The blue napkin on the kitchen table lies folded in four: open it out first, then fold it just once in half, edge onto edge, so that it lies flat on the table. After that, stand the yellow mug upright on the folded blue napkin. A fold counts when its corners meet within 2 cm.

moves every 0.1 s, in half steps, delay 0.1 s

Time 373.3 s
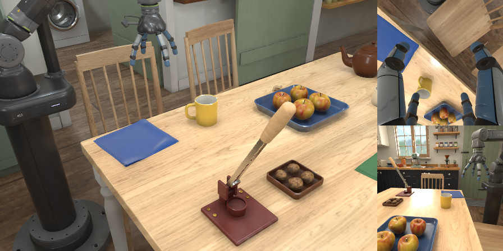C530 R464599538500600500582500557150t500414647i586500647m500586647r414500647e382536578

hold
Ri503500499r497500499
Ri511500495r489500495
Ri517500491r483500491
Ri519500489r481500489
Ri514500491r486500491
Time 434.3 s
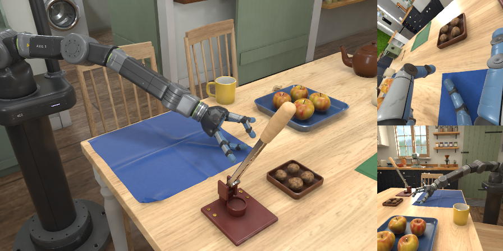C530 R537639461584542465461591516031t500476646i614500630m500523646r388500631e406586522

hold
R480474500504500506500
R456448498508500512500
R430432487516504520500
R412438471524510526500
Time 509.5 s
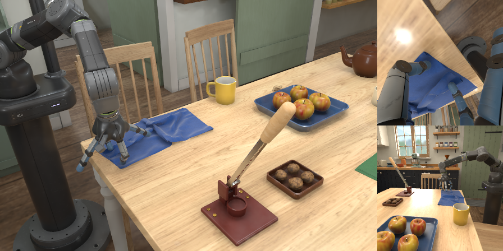C530 R439645457496598518438483576056t500464646i614500629m500537646r386500629e401559523

R486504476502506502500
R484504472502508502500t500497501
R482504470502508502500t500496501
R482504468500508500500
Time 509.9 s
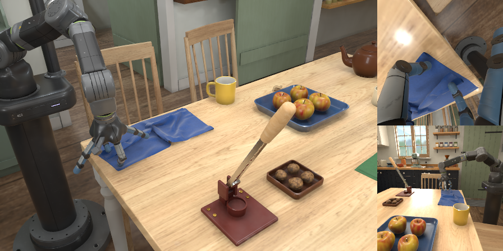C530 R438646454497598519439483578055t500465646i615500629m500537646r386500629e400560521

R482504472500506500500
R486504474500506500500t500495501
R488504480t500495502
Rt500495502
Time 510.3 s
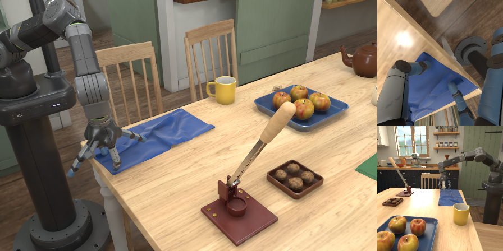C530 R435646450498598519442483580056t500464646i615500629m500537646r386500629e399560518

R496504494502502502500
hold
hold
Rt500495501
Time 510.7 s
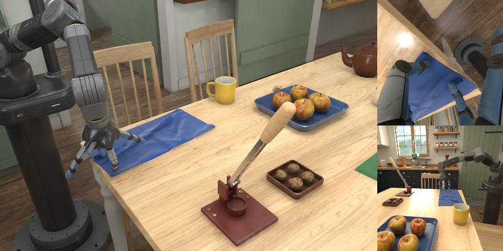C530 R435645448498598519443483580057t500464646i615500629m500537646r386500629e399561517

hold
R498506498498498500500t500500501m500499500
R498506498494496496500t500503499i496500503m500495499r503500503
R498508498488492492500i494500505r506500505
R498510500484492490500t500503499i494500505m500495499e506482538
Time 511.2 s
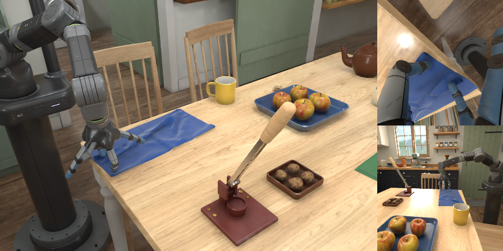C530 R435646448498598518442484580055t500465646i614500630m500536646r386500629e399561517

R498508502484494488500t500502500i495500504e506480542
R496508502484496490500t500498501i505500496m500502501r495500496e504480538
R496506504488498492500e502482530
R496504506492498494500t500496501m500504501
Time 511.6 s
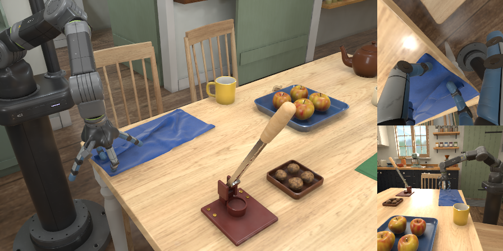C530 R434647448503599511439494579047t500468645i609500634m500532646r391500634e400558522

R496502506t500493501m500506500
R496502506498498498500t500493501
R496502506t500492501m500508501
R494502506500498500500t500491501m500509501
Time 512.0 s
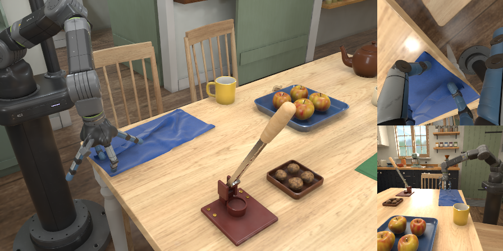C530 R434647448506600507438498579056t500464646i614500629m500536646r386500629e400555525

R494502506500496500500t500490501m500510501
R494502508t500489501m500511501
R494504508500496500500t500490501m500510501
Rt500490500m501510500
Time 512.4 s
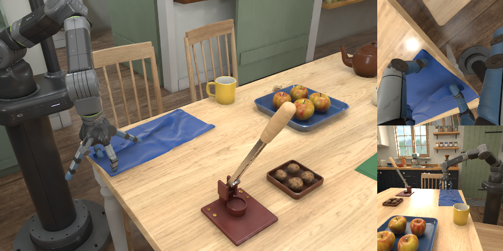C530 R433647449506600507437498578071t500456646i614500629m500544646r386500629e399554526

R496504506500498500500t500489500m501511500
R496504506500498500500t500490500m501510500
R494504508500496500500t500489500m501511500
R494502508
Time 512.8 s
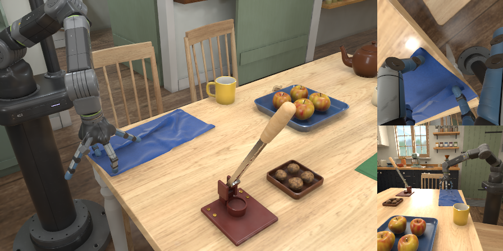C530 R432647450506600507436498577088t500448646i614500629m500552646r386500629e399554527

R494502508500496500500t500491500m500510500
R494502508
Rt500502500i499500501m500496500
Rt500507500i496500503m500490500r503500502
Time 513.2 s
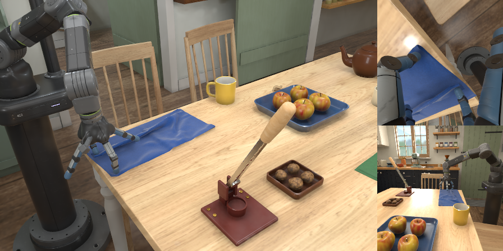C530 R431647452506600507435498576107t500438646i614500629m500561646r386500629e399553528

Ri495500504m500489500r504500504
Ri495500504r505500504
Rt500503500i494500505m500495500r506500505
Rt500504500i494500505m500495500
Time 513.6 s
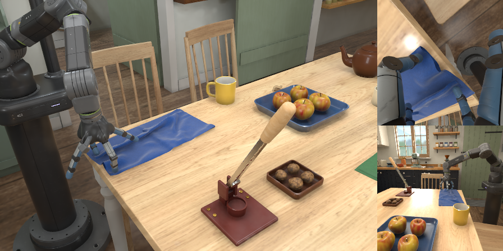C530 R431647452506600507434499576093t500444646i610500633m500553646r389500632e399552529

Ri495500503m500496500
Ri499500500r501500500
Rt500503500i502500498r499500499
hold
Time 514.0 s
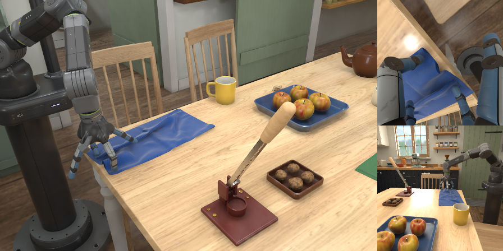C530 R431647452506600507434499576087t500447646i604500637m500550646r394500636e399552529

Ri504500498r497500498
Ri503500498
Ri503500498r498500498
R500502500496500498500r498500498
R500498500490500492500i502500498
R500494500484500486500r498500498
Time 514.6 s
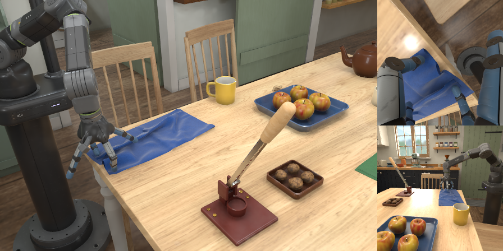C530 R431647452506600507434499575085t500448646i610500633m500550646r391500634e399552529

R500490500478500480500i501500499
R498490504476502478500t500496501i504500496m501505501r496500497
R496492510480502482500m501508501
R494496516484502486500t500499500m501505501
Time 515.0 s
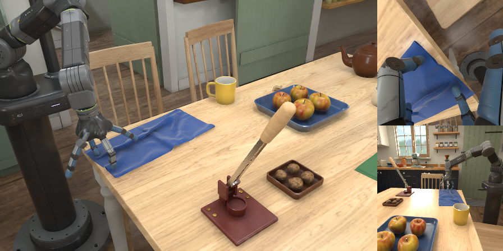C530 R431646452514599498435510575085t500449646i611500632m500550646r388500631e397547533

R492500524490502492500m501505501
R488502530494504494500t500504500m500500501
R488504536496504496500t500503500i500500501m500495500r501500501
R488504538496504496500t500501500i501500500m499499500r500500499
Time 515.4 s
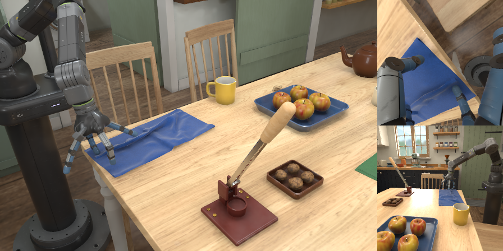C530 R430645454519598491437519575086t500448646i614500629m501550646r386500629e395543538

R488504538496504496500t500501500m499500501
R488502534t500505499i497500502m499497500r501500501
R490502524t500501500i499500501m500502501r499500499
R496502518498502500500t500503500m500504501
